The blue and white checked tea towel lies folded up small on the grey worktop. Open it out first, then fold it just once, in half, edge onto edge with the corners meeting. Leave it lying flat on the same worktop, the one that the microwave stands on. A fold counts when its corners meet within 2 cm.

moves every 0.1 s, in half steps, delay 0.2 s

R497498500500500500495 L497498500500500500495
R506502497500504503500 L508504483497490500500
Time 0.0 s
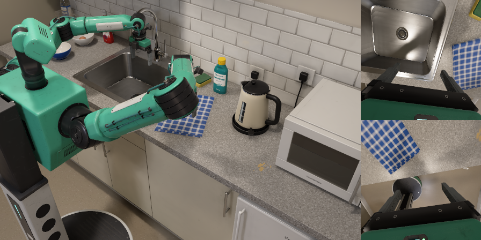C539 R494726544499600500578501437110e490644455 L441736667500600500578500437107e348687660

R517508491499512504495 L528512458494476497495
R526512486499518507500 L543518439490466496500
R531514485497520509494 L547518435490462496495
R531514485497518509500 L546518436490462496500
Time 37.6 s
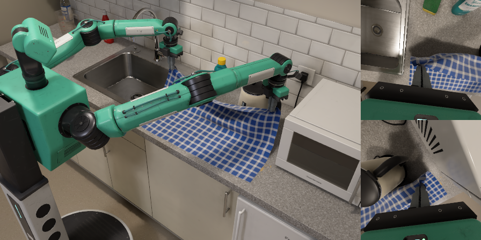C539 R588735545500600500545500411002e508668495 L481735633500600501577500436002e387682635

R452550452493502496500e499496439 L440552438504500507500
R452546449486504492500 L440546435510500512500
R454544446481504491500 L441546431513500518500e510498490
R454544443478504491500 L441546431513500518500
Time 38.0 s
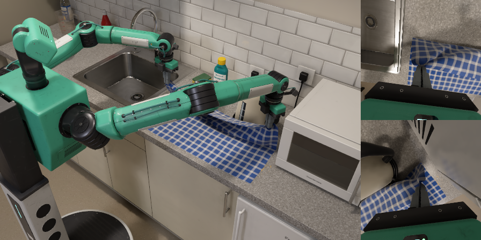C539 R580747535503600494543494410002e508666481 L471747621496600504577506437002e382685640

R454544449480504492500 L443544435512500517500
R457546455480504492500 L446546441513500515500
R462548459481504491500 L447550445513500515500
R465552462483504492500 L450552445513500515500
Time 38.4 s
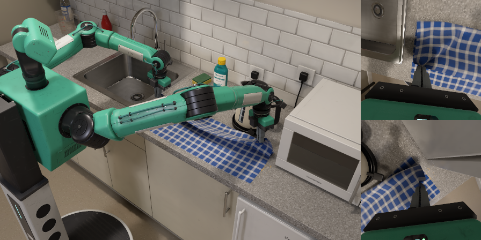C539 R572756525508598482540480411002e506663476 L461756608485598512576519438002e385685637

R468554464481504494500 L453554448512500517500
R468552467481502494500 L457552452512500517500
R480532481489502495500 L472532471
L487512488503500503500
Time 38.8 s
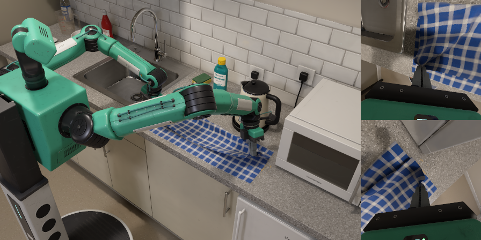C539 R565768517513594468536466413002e506662478 L451768597474594522572534440002e391689632

R496496499
hold
hold
hold
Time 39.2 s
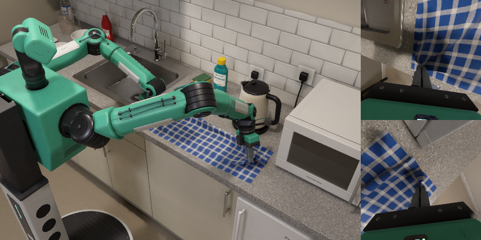C539 R564771515514593465535462414002e506662479 L449771594471593524571538441002e392690631

hold
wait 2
R487506482 L491506495
R478514463 L485514489
R472522454 L482520484
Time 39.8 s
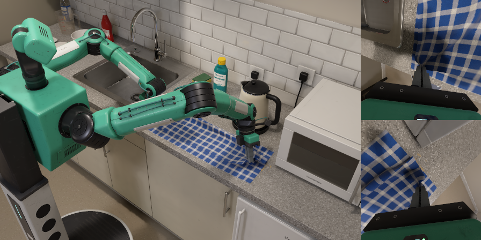C539 R563772513514593465535462414002e506662478 L448772593471593524571538441002e392690631

R473524458 L482522481
R478524471 L482524484
R484520482501500501500 L485522489499500499500
R491514492511500505500 L490516493490500490500
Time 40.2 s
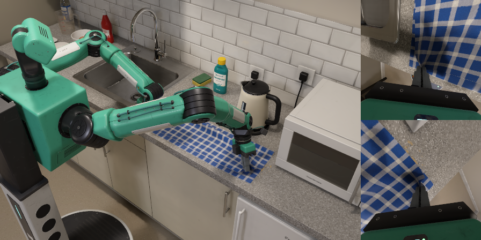C539 R558778505514593466535463414002e506663471 L445777590471593524571538441002e393693631

R494508495522500509500 L494508495482498481500
R496502496529500510500 L496504499479498475500
R497502497533500512500 L496504499476500472500e453510547
R499500499534500513500 L497504500476500472500
